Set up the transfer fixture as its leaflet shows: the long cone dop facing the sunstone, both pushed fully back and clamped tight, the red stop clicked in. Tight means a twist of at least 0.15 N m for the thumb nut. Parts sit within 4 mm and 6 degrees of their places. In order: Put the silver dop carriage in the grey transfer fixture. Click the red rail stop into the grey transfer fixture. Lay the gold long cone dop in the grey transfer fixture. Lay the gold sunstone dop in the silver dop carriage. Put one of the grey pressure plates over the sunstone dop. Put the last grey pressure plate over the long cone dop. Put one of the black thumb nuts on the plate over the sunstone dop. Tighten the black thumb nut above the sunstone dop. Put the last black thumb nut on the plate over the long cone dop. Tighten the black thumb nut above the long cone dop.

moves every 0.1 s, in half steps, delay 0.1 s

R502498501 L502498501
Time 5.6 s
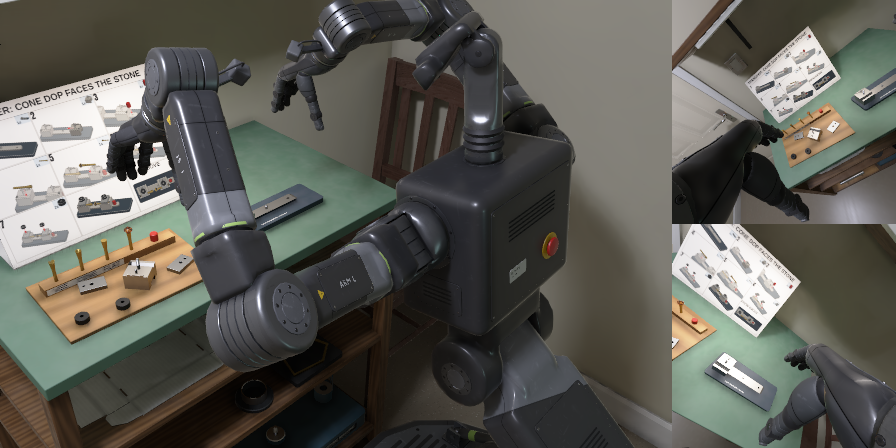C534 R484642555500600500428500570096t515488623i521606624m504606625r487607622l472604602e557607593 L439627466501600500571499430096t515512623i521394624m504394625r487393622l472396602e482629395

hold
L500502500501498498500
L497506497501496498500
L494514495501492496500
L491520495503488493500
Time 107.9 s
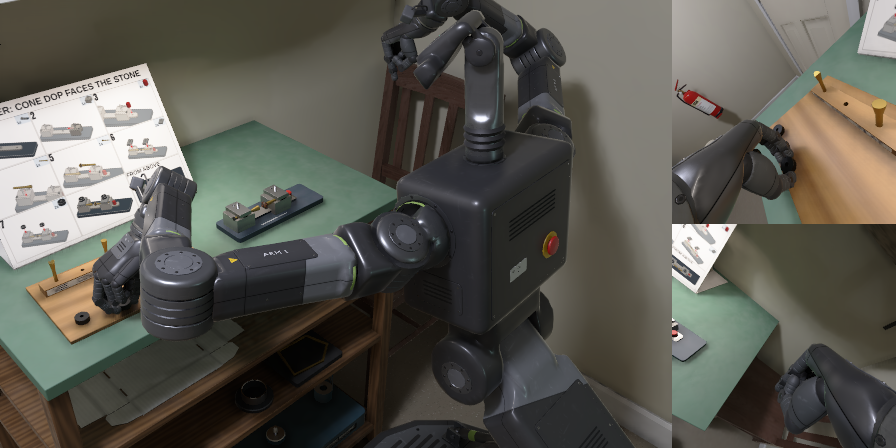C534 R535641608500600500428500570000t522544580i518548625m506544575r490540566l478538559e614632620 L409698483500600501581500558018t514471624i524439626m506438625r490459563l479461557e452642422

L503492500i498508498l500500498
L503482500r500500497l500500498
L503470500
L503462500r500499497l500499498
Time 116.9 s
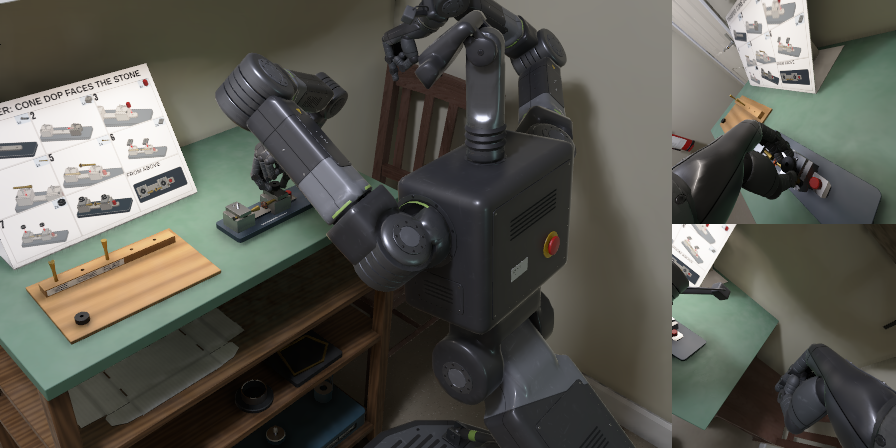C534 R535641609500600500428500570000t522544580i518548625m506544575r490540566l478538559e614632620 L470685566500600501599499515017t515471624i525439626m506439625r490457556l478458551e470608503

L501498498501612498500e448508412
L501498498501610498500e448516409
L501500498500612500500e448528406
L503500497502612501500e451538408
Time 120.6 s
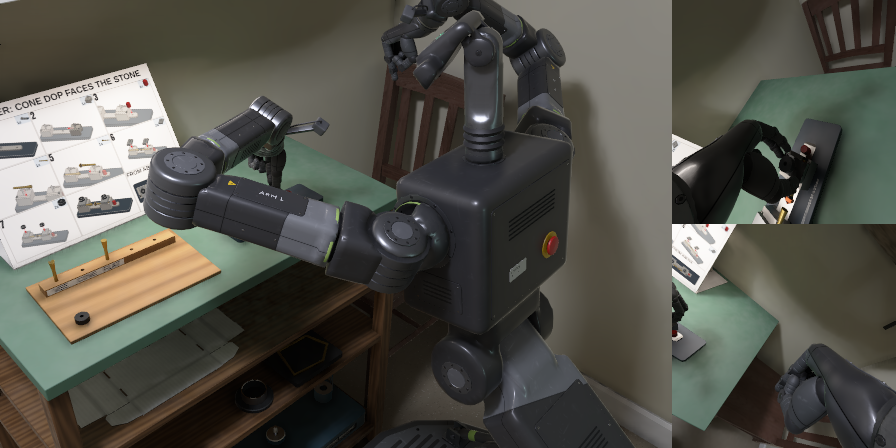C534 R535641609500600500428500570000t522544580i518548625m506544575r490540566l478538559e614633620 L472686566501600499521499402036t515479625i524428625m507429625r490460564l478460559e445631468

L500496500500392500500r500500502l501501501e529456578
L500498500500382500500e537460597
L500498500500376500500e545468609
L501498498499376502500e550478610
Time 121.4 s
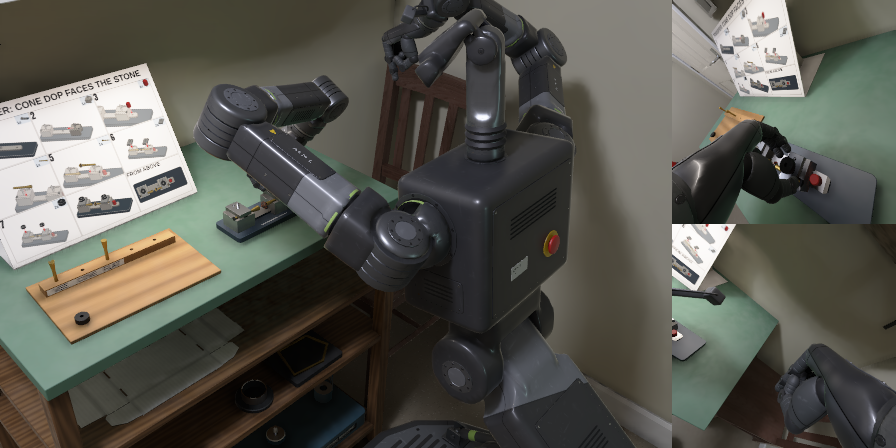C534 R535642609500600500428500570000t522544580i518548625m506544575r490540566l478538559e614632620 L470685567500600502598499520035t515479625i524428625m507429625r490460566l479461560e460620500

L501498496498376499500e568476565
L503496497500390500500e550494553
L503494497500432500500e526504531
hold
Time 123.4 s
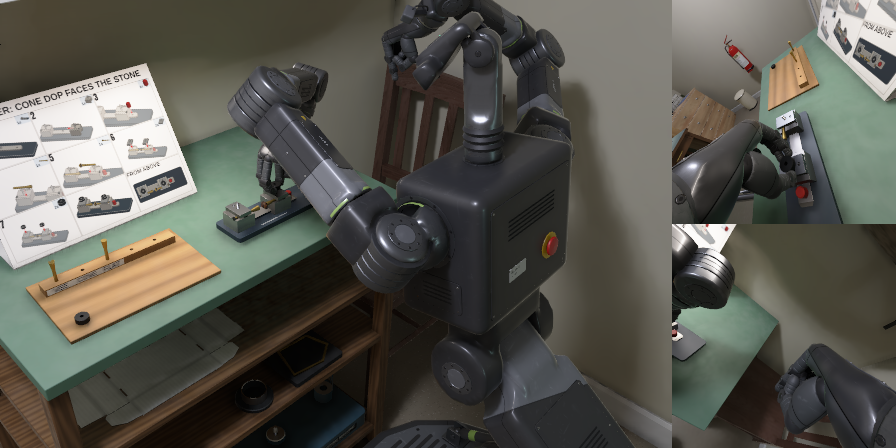C534 R535641609500600500428500570000t522544580i518548625m506544575r490540566l478538559e614633620 L470686566499600501553500585019t515470624i524436625m506436625r490460565l479461559e473617514

L500498497500528500500i499505498r500500497l501499497
L498498496501556498500r500500497
L500498497501584498500r500500497l500500498
L500498497500604500500t500488497m499506498r500500497l500500498e479468450
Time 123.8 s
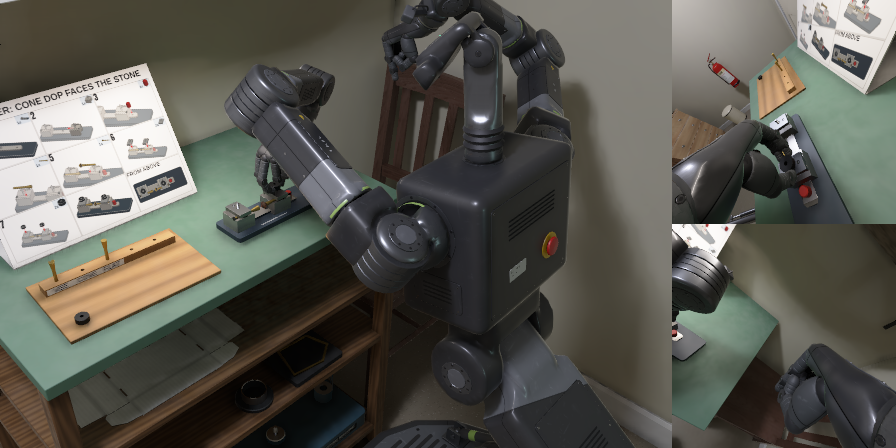C534 R535641609500600500428500570000t522544580i518548625m506544575r490540566l478538559e614633620 L470686566500600501572499569018t516470624i523436625m507437625r490460561l479460555e472616512

L500498497502612501500t500487496i500505499m499507497l500500498e474470440
L500496497502614501500t500485496i499506499r500499497l500499498e464476430
L500496497500612500500m500507497l500499498e455490422
L500496497500610500500e453500415
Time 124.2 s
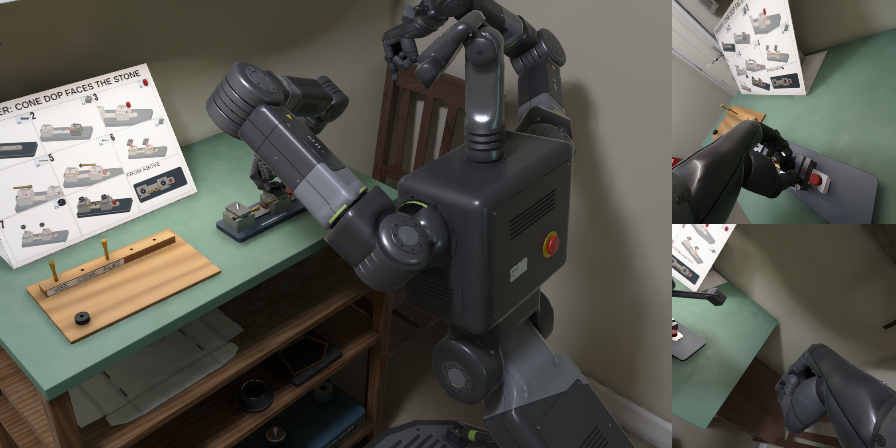C534 R535641609500600500428500570000t522544580i518548625m506544575r490540566l478538559e614632620 L470685567501600501600499502018t515469624i523436625m506437625r490460558l479460553e466611501

L501498498500612500500r500499499l500499499e449514407
L501498498501612498500l500499499e449526404
L501496498501614498500e450536403
L500496497501608498500i500506498r499499499e455542412
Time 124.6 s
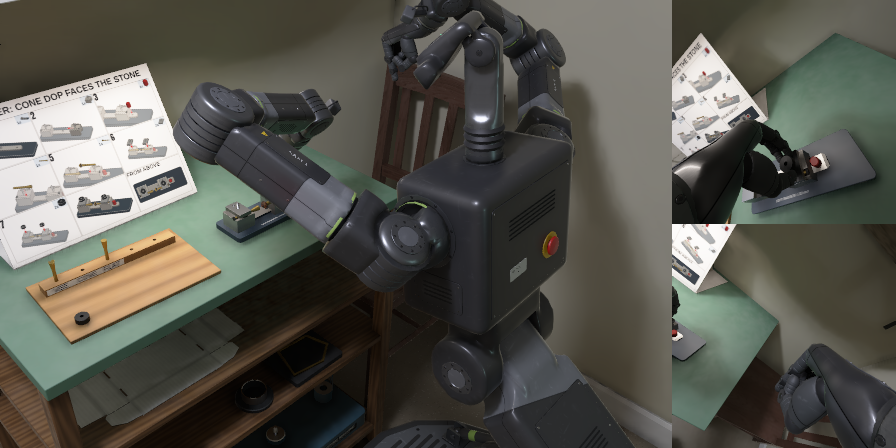C534 R535641609500600500428500570000t522544580i518548625m506544575r490540566l478538559e614633620 L471686567501600500575499433018t515469625i523436625m506437625r490459557l478458551e456613484

L500498497502604501500e464546427
L500498497503596500500e473544445
L500498497501590498500
L500496500501586498500
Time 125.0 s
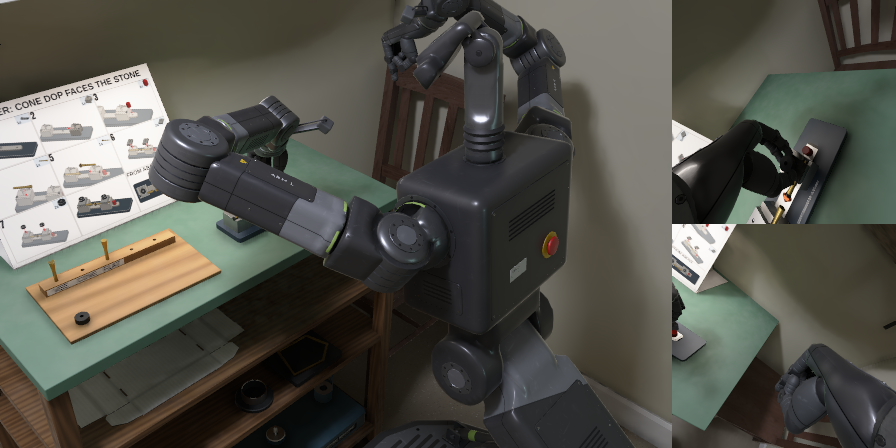C534 R535641609500600500428500570000t522544580i518548625m506544575r490540566l478538559e614633620 L472686566501600499516499401018t515469625i524436625m506437625r490458556l478458551e449620470

L500498500500588500500e471590497
L501498498500590500500t499486495m500508497r500499500e470614514
L500498497500596500500e479606532
L500500497500604500500e494576552
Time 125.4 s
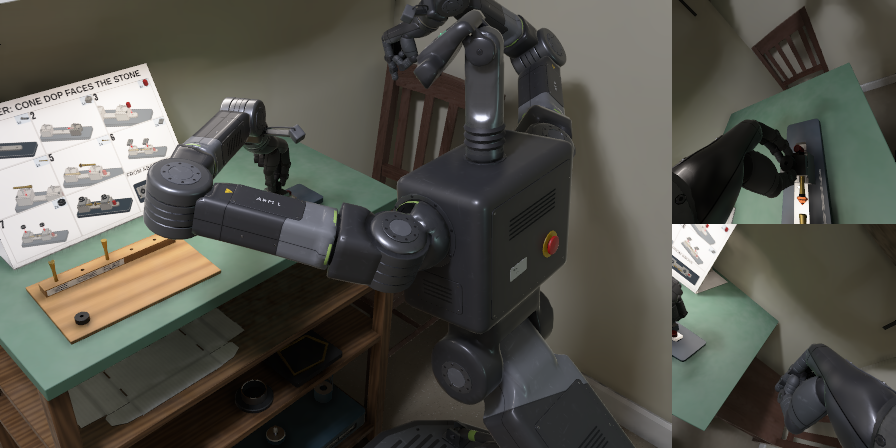C534 R535641609500600500428500570000t522544580i518548625m506544575r490540566l478538559e614632620 L472685566500600498459499409018t515469624i524436625m506437625r490458556l478458551e444636468

L500498497500610500500e506546572
L503498497500614500500e516528588
L503498497501600498500e519518585
L503498500501560498500
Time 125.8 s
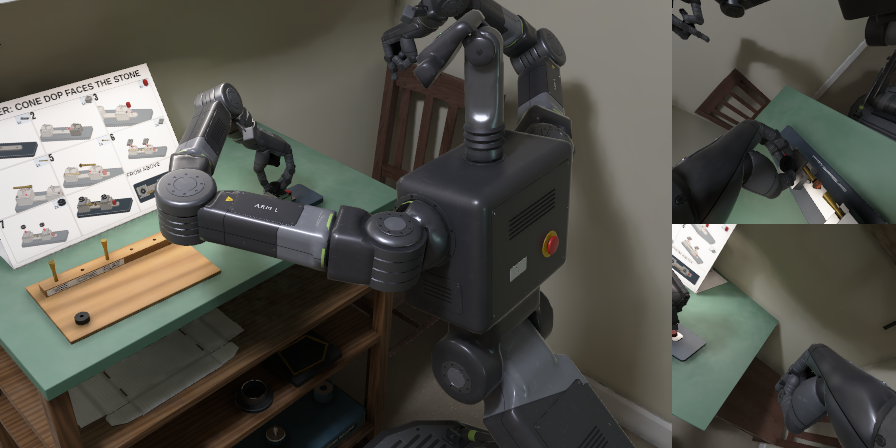C534 R535641609500600500428500570000t522544580i518548625m506544575r490540566l478538559e614632620 L472686565500600499409499459018t514469624i524437625m506437625r490457556l478458551e444647480

L501498498
hold
hold
L500498497499496502500t500487497i499505499m500507498
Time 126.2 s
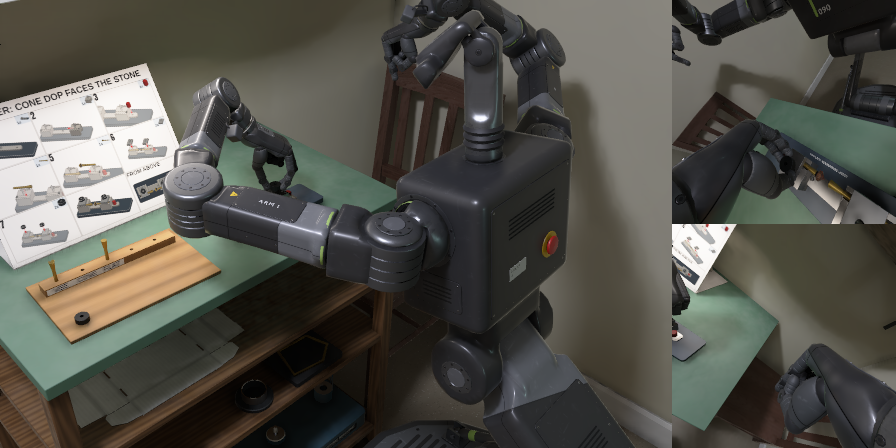C534 R535641609500600500428500570000t522544580i518548625m506544575r490540566l478538559e614632620 L472686565500600499403500475018t514470624i524437625m506437625r490457556l478458551e446648487

L501498498499490502500t500495499i500502500m500503499
L501498496502474501500t500501500i500499500m500499500
L501498496502456501500
L498498496500424500500t500501500i500498500m500498500e486484435
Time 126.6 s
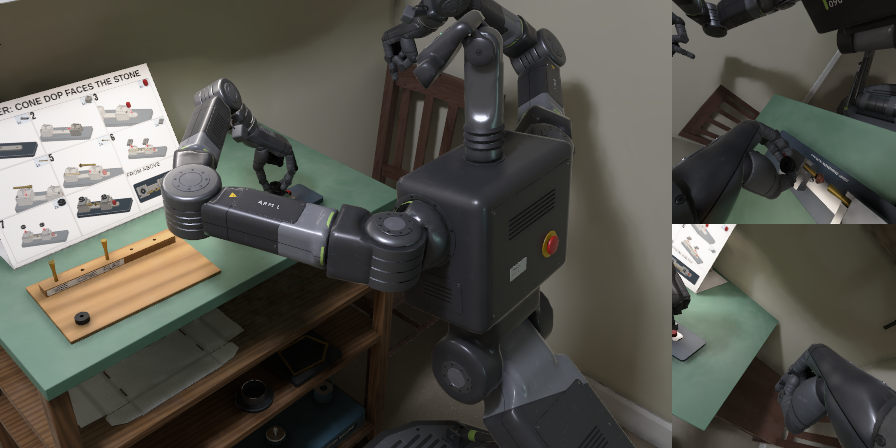C534 R535641609500600500428500570000t522544580i518548625m506544575r490540566l478538559e614632620 L472686565500600499407499464021t514471625i524436625m506436626r490457556l478458551e445648485

L500498497500398500500t501502500i500497500m500498500e488470423
L500496497500392500500t501504500i500495500m500495500e493452422
L503496497503398500500t501506500i500493500m500494500r500502504l500500503e501446442
L501496498503404500500i500496500r500501504l500501504e506444461
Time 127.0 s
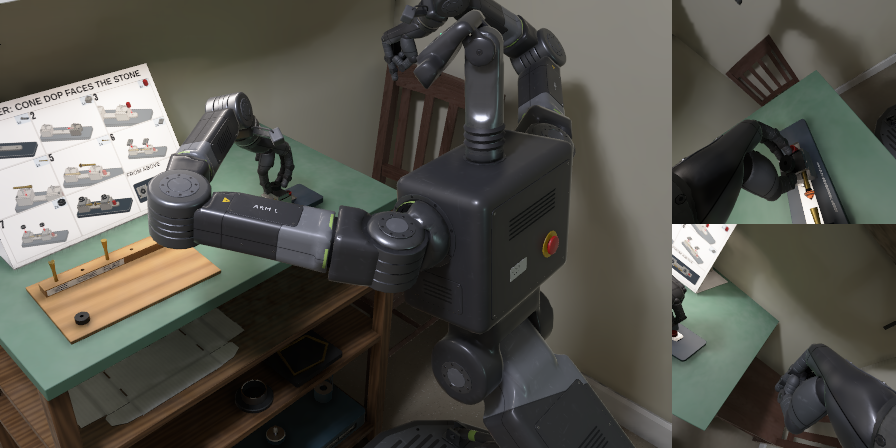C534 R535641609500600500428500570000t522544580i518548625m506544575r490540566l478538559e614632620 L472686566500600498453498412030t515476624i524430625m506431626r490458557l478458552e443640470

L503498500503406500500r500501507l501502506e511444480
L501498498500408500500r500501505e513446500
L503494500500408500500r500501505l500500502e519438518
L501500498500406500500i499499500r500500502l500500502e521444535
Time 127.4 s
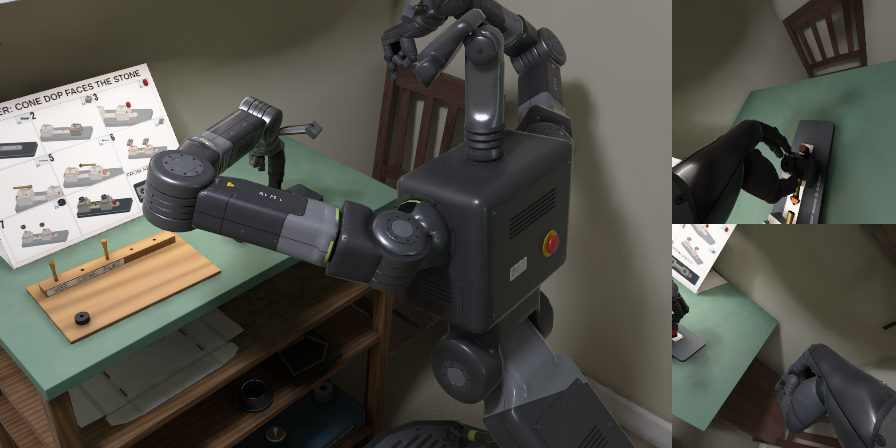C534 R535641609500600500428500570000t522544580i518548625m506544575r490540566l478538559e614632620 L472685566501600499505499400035t515478624i524429625m506428626r490460564l479460558e445632467

L500498500500402500500r500500501e524450553
L500496500500392500500r500500501e530454574
L501496498500384500500l501501501e538458593
L501498498500376500500e547466607
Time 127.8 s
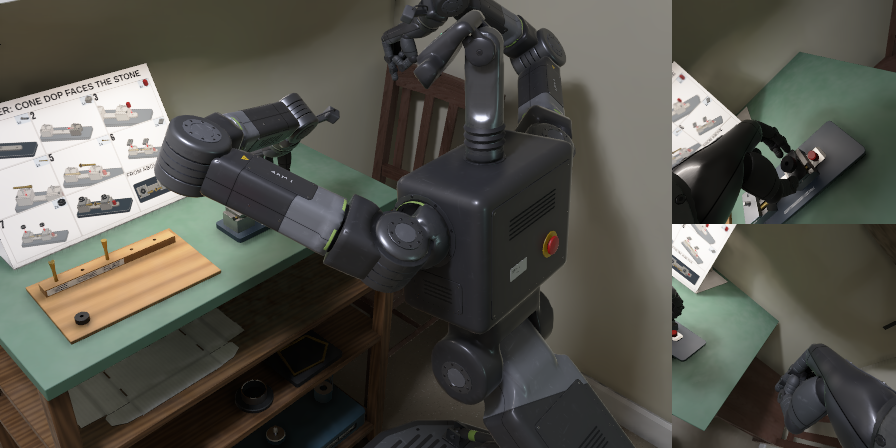C534 R535641609500600500428500570000t522544580i518548625m506544575r490540566l478538559e614632620 L471686567502600500566499425035t515478624i523428625m506428626r490460566l478460559e449622476

L501496498499376502500e553474610
L501500498499374502500e554490608
L501498498499376502500e551502598
L501500496498374499500e547512587
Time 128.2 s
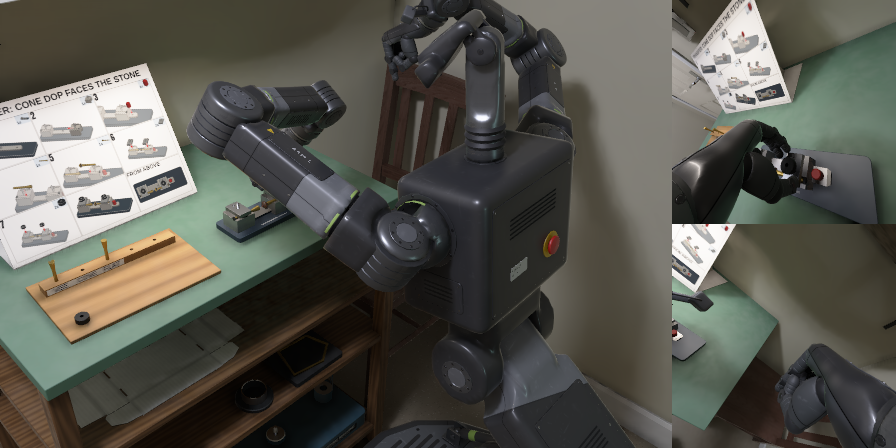C534 R535641609500600500428500570000t522544580i518548625m506544575r490540566l478538559e614632620 L470685567500600502600500497035t515478624i523428625m506428626r490460566l479461560e459617495

L502498494498376499500e553502577
L504500495498376499500e560494569
L504496498498388499500e548500555
L501496498500428500500e526506531
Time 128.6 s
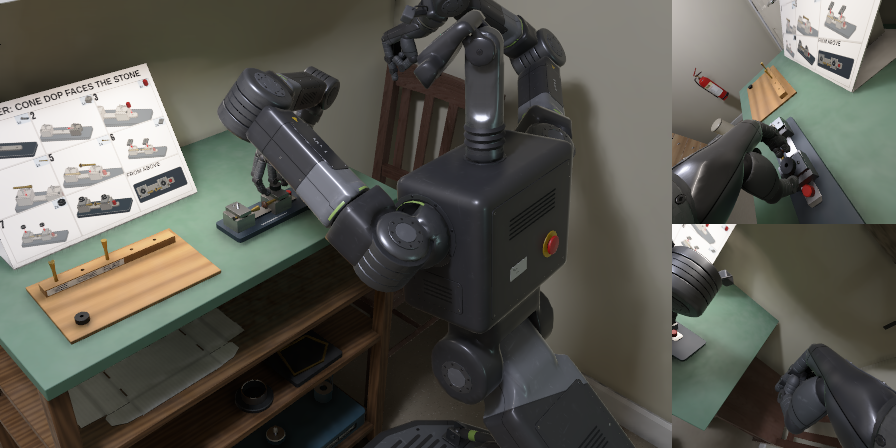C534 R535641609500600500428500570000t522544580i518548625m506544575r490540566l478538559e614632620 L470686566499600501570500571035t515478624i523428625m506428626r490460566l479461560e469617510

L500498497500470500500
hold
hold
Lt500499500m500501500
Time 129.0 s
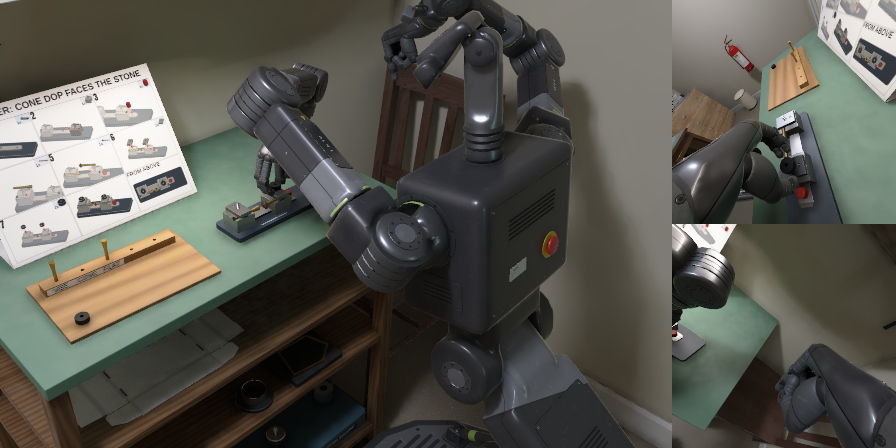C534 R535641609500600500428500570000t522544580i518548625m506544575r490540566l478538559e614632620 L470685566499600501552500585035t515478624i523428625m506428626r490460566l479461560e472617514

Lt500495500i500504500m500506500
hold
Lt500495500i500504500m500506500
Lt500496500i500504500m500506500
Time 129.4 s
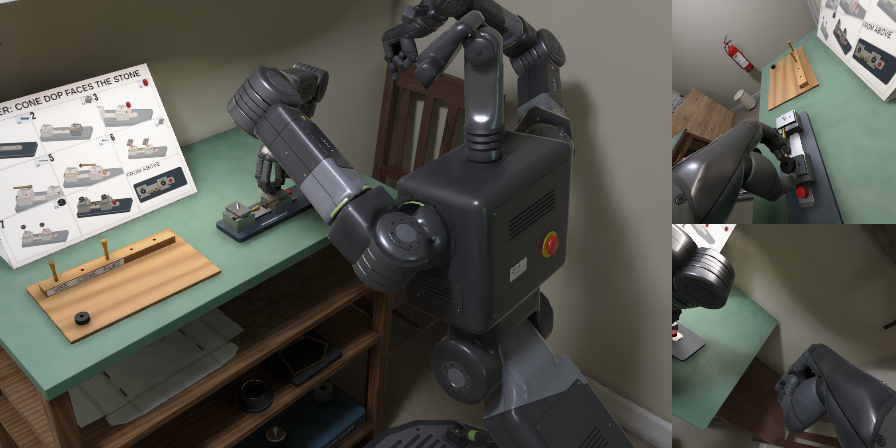C534 R535641609500600500428500570000t522544580i518548625m506544575r490540566l478538559e614633620 L470685566499600501553500585026t515474624i523431625m506434626r490460566l479461560e472617514

Lt500496500i500504500m500506500
Lt500501500i500504500m500506500
Lt500501500i500504500m500501499
Li500504500
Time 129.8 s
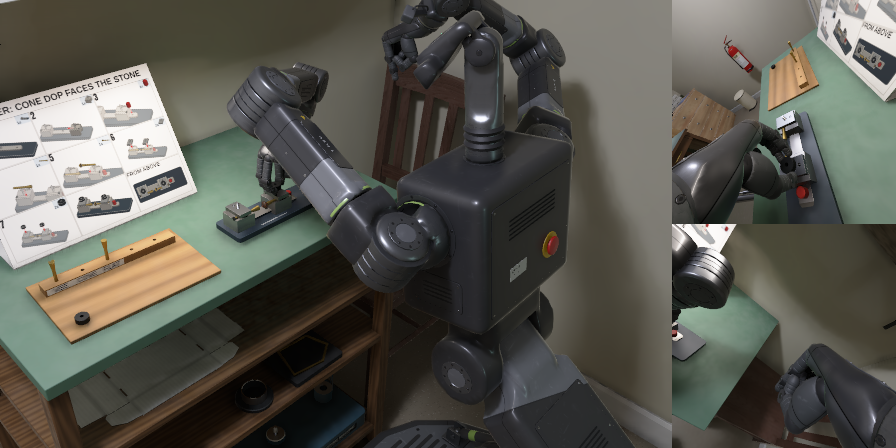C534 R535641609500600500428500570000t522544580i518548625m506544575r490540566l478538559e614633620 L470685566499600501553500585021t515473625i523436625m506438627r490460566l479461560e472617514

L500498497500510500500i500504500
L500498497500524500500t500497499i501500500m500502499
L500498497500552500500t501491498i500502499m500505499r500500499l500500499
L501498498501582498500t501486496i499505498m500507498r500500497l500500497
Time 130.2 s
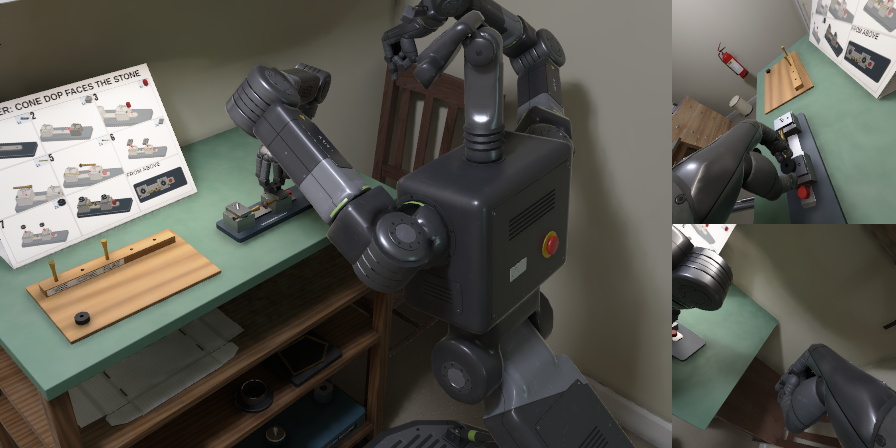C534 R535641609500600500428500570000t522544580i518548625m506544575r490540566l478538559e614633620 L470685566499600501561500579020t515473625i524438626m506438625r490460566l479461560e472617513

L501498498500604500500t500486496l501500497e478470451
L500498497500612500500t499489497r500500497e472470439
L500498497500612500500t499488497i499505498r500500497l501499497e466478431
L500498497500614500500t499486497i499506498m500507497r500500497e455490419
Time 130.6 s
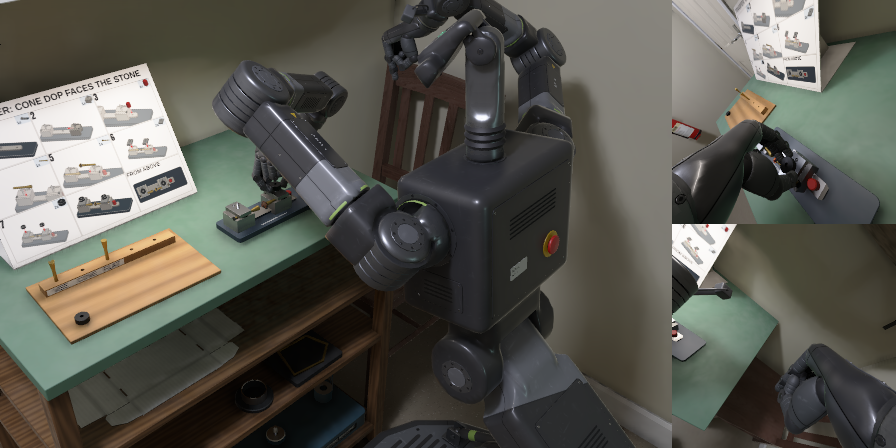C534 R535641609500600500428500570000t522544580i518548625m506544575r490540566l478538559e614632620 L470686567500600501597500523018t516472624i524438625m506439626r490460563l479461557e468612505

L500496497501612498500t499486496r500500497l500500498e450500413
L501496496501612498500r500500497l500500498e448512406
L501498496501612498500l500500498e447524403
L501498496500612500500m499508497r500499498l500499498e450536403
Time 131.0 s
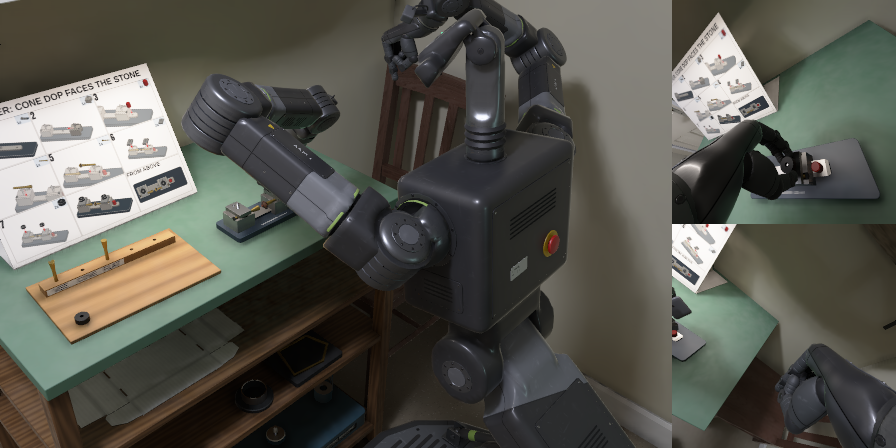C534 R535641609500600500428500570000t522544580i518548625m506544575r490540566l478538559e614632620 L471685567501600500587499450018t516471624i524438625m507439626r490460559l479460553e459611489

L500496497501610498500e457542411
L500498497501604498500e462546423
L500496497501598498500i499507498r500499499l500499499e471544440
L500498497501592498500e474548459
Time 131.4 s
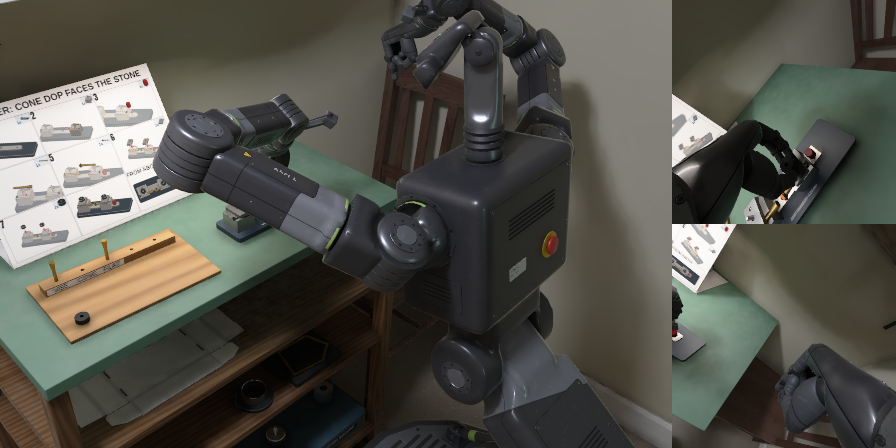C534 R535641609500600500428500570000t522544580i518548625m506544575r490540566l478538559e614633620 L472685567501600499533499405018t516471624i524438625m506439626r490459558l479459552e450618473

L500498497501586498500e476556475
L498498499501586498500t499487497r499499499e472584493
L500498497501590498500e471612510
L500498497500594497500t498490497i499505498m500507497r500499499e479610529
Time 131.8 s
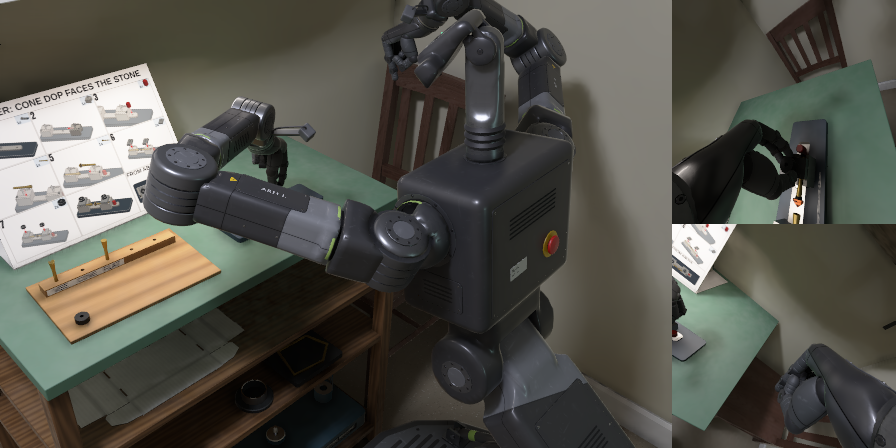C534 R535641609500600500428500570000t522544580i518548625m506544575r490540566l478538559e614632620 L472685566500600499475499403018t516471624i524439625m506439626r490458557l478459551e445629467

L500498497500602497500t498491498i499504499m500506498r500499499e491580552
L501498498500610500500t499490497i499505499m500506497e505548573
L501498498500614500500t499488497m500507497e515530589
L501496498500602500500t499486496i499507498m500508497e522516587
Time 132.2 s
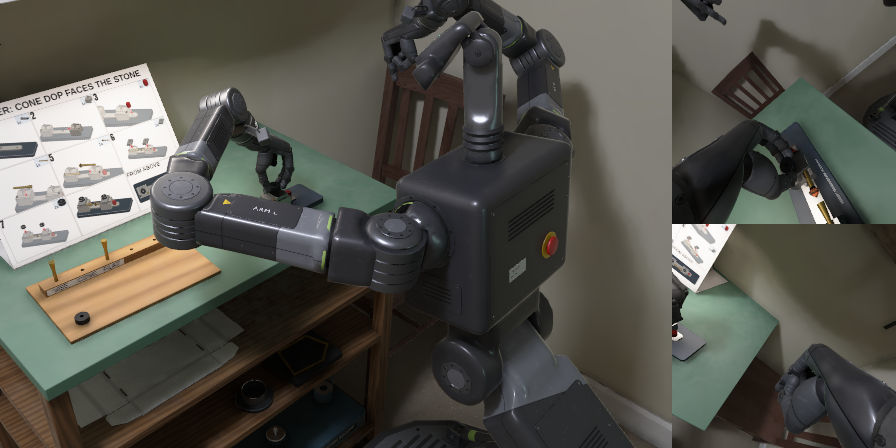C534 R535641609500600500428500570000t522544580i518548625m506544575r490540566l478538559e614633620 L472685565500600498419499441018t515471624i524439625m506439626r490457556l478459551e443646476

L501498498501564498500e515508561
L500496500500526500500
Lt500487496i499506498
Lt499491497i499504498m500506497
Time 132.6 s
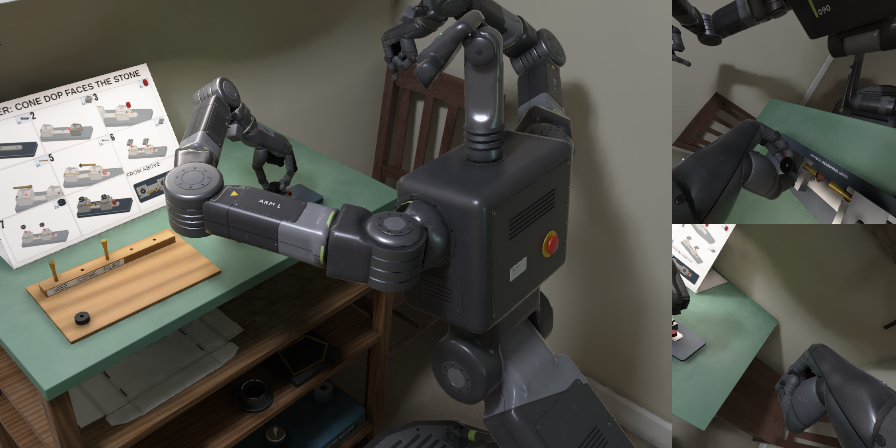C534 R535641609500600500428500570000t522544580i518548625m506544575r490540566l478538559e614632620 L472685565501600499403500476018t515471624i524439625m506439626r490457556l478459551e446648487

hold
Li499504499
hold
L498496499
hold
